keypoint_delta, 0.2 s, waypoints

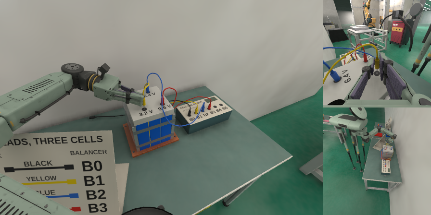R -78 295 389, 95 23 -22, -23 1 -97, 12. Base. Head -15 41. Camera 554, 0 66 75, 100 0 0

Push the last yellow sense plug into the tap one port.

R500517500497500489502500512 B501501500
